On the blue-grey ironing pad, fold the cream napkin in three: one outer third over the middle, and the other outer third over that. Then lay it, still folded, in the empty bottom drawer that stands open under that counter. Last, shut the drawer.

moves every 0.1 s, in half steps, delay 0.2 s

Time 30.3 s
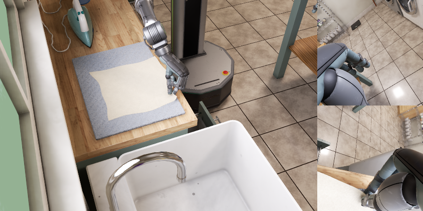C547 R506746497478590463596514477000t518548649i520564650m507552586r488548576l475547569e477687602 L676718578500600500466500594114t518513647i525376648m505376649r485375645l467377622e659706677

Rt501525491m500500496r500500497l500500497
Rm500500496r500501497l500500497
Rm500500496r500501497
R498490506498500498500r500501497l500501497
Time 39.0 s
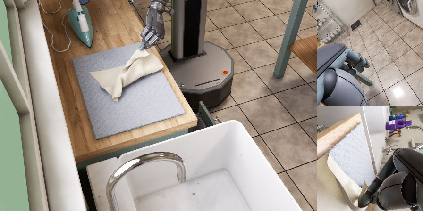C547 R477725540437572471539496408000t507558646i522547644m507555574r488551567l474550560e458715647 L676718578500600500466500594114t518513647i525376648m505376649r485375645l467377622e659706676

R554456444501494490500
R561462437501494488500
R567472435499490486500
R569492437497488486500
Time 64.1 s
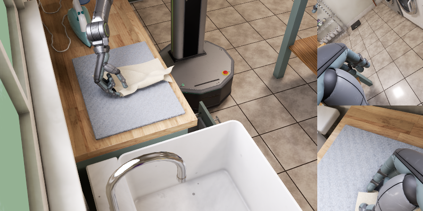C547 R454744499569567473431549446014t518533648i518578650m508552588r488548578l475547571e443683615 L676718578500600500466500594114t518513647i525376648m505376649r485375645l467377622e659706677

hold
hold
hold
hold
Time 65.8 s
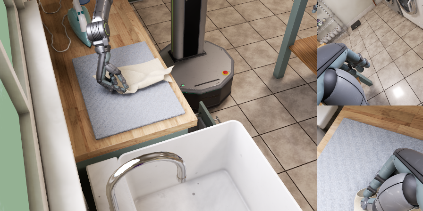C547 R456745502572564475434554448000t518544648i520562650m508552588r488548578l475547571e442683616 L676718578500600500466500594114t518513647i525376648m505376649r485375645l467377622e659706677

Rt500505499i500496499
Rt501509497i501491497m500500498r500500498l500500498
Rt501513495i502486495m500500496r500500496l500500497
Rl501500497
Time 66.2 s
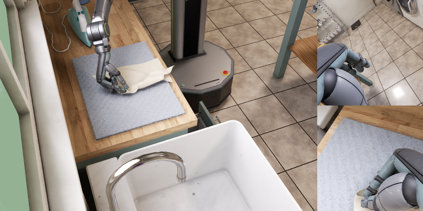C547 R456745502572564475434554448000t518545649i520563650m508552588r488548578l475547571e442683616 L676718578500600500466500594114t518513647i525376648m505376649r485375645l467377622e659706677

Rm500500496r500500496l501501497
Rt501516495m500500496r500500497l501501497
Rm500500496r500500497
Rm500500496r500501497l500500497
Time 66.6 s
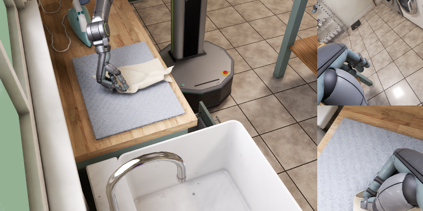C547 R456745502572564475434554448000t518543649i520560649m508552583r488548574l475547567e442683616 L676718578500600500466500594114t518513647i525376648m505376649r485375645l467377622e659706677

Rm500500496r500501497
Rr500501497l500500497
Rm500501497r499501497l500501497
hold
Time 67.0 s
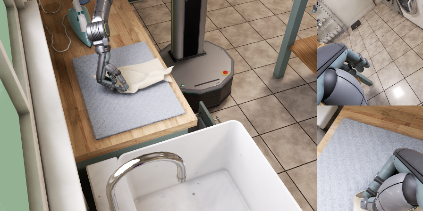C547 R456745502572564475434554448000t518543649i520560649m508552578r489548570l475548564e442683616 L676718578500600500466500594114t518513647i525376648m505376649r485375645l467377622e659706677

Rm500501498r499501498
Rr500502499l500501499
R500492500498500502500
R495484492493500509500r500502499
R489476483487500517500
R482468471484500523500
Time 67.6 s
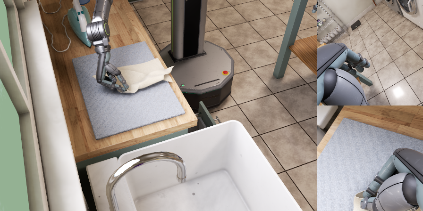C547 R456745502572564475434554448000t518543649i520560649m508553575r488550567l474549561e442683616 L676718578500600500466500594114t518513647i525376648m505376649r485375645l467377622e659706677

R477466464480502526500
R477470458474502530500
R476478454472504530500
R476482450470504532500
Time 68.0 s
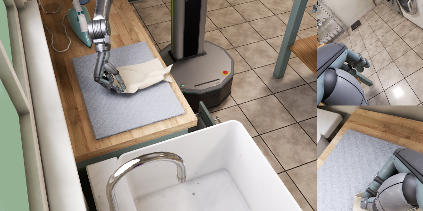C547 R453741497565569470429543444000t518543649i520560649m508553575r488551566l474550561e442683615 L676718578500600500466500594114t518513647i525376648m505376649r485375645l467377622e659706677

R474486446472506530500
R474486446472506530500
R476488448474506528500
R481490455476504526500
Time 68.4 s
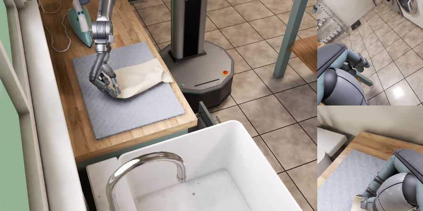C547 R448739489553574459423522441000t518543649i520560649m508553575r488551566l474550561e445683613 L676718578500600500466500594114t518513647i525376648m505376649r485375645l467377622e659706677

R485492465481504519500
R491494481487502513500
R495494490
hold
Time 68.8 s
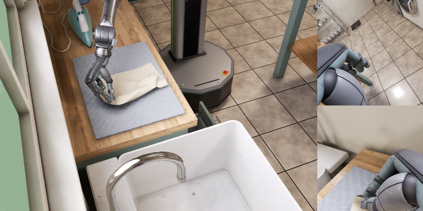C547 R444738480542575448420504441000t518543649i520560649m508553575r488551566l474550561e450683609 L676718578500600500466500594114t518513647i525376648m505376649r485375645l467377622e659706677

hold
hold
hold
hold
